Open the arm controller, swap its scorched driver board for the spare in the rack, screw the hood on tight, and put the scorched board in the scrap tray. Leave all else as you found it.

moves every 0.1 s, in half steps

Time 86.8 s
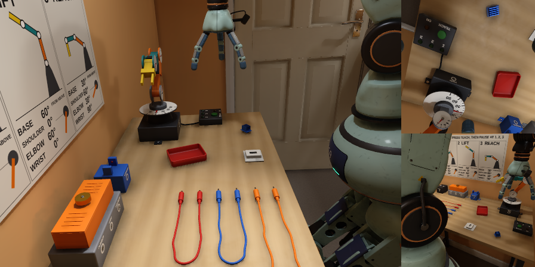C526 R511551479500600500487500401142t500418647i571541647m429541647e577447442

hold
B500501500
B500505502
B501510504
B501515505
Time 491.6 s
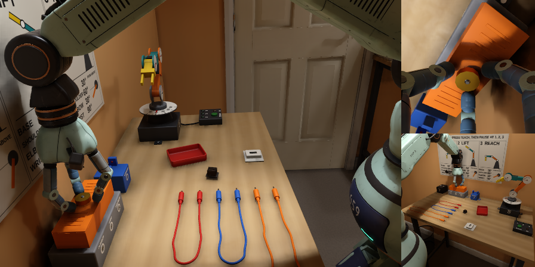C526 R441582360501600500401501488035t500474647i522513647m478513647e520486367

R500500500500406500500
R500498500500430500500
R500498500500470500500
R500500500
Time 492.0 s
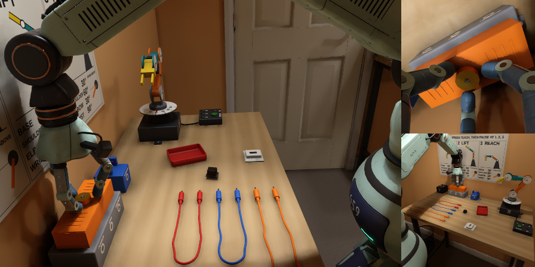C526 R441581360501600501414501449035t500474647i522513647m478513647e521485367

Rt500502500i499499500m501499500
Rt500506500i491495500m509494500
hold
Rt500506500i495497500m505497500
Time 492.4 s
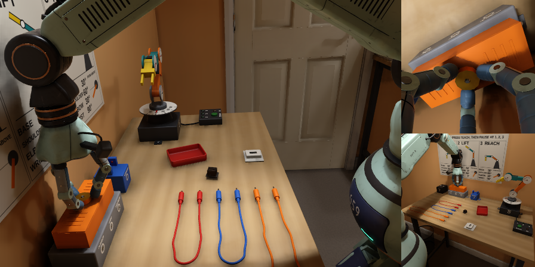C526 R441581360501600501414501449024t500479647i517509647m482510648e521485367

Rt500502499i498499499m503499499
Rt500510495i488493493m513493493
Rt500517491i478488486m523487486
Rt500522489i473485482m528484481
Rt500514493i481489489m520489488
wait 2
R500500500
hold
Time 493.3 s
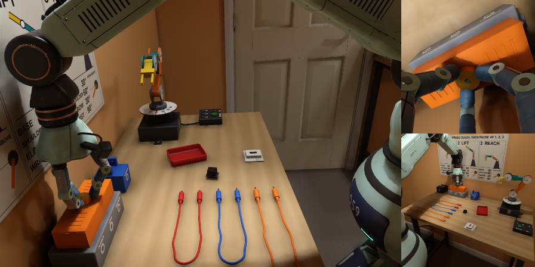C526 R441582360501600501414501449021t500481646i516509646m484508647e520486367

R500500500500516500500
R500500500500538500500
R500500500500552500500
R500500500500556500500
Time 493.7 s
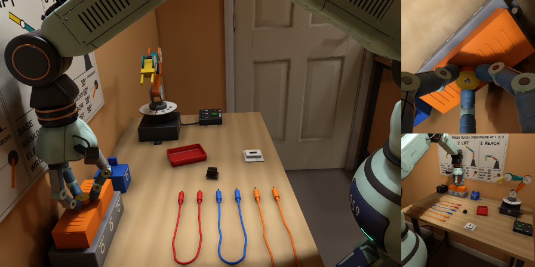C526 R441582360501600500403501477021t500481646i516508646m484509646e520486367

R500500500500556500500
R500500500500556500500
R500500498500556500500
R500500498500556500500
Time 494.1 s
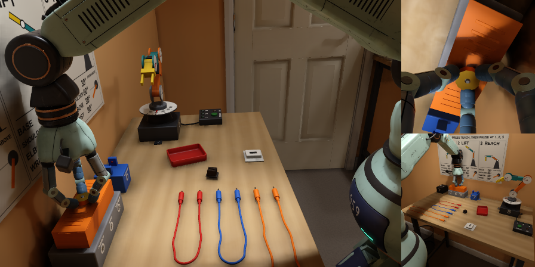C526 R441582360501600500402501519021t500481646i516508646m484509646e520486368

R500500498500556500500
R500500498500556500500t500516492i478489487m521488487
R500498498500542500500t500518491i476488485m524487485
Rt500520489i473486482m526485482
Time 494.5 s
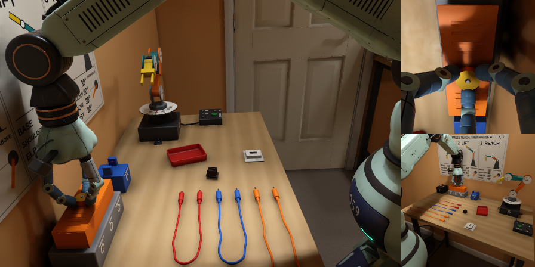C526 R441582360501600500414501552020t500481646i516508646m485509646e520486368

hold
Rt500520490
Rt500519491i474487484m524486484
Rt500509496i487493493m513493493
Rt500499500i500499500m500500501
R500500498t500498500i502501500m498501500
R500500498500500500500t500496500i503502500m497502500
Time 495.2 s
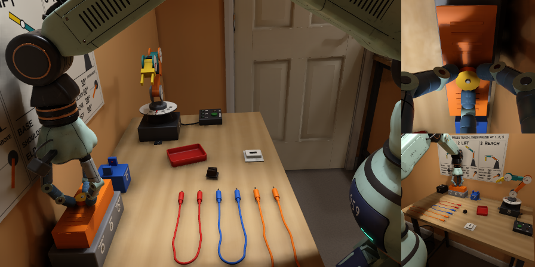C526 R441582360501600500415501552025t500479646i518509647m482511647e520486368

Rt500496500i503502500m497502499
hold
Rt500500499
Rt500501500i502501500m498501500
Rt500499500i502502500
hold
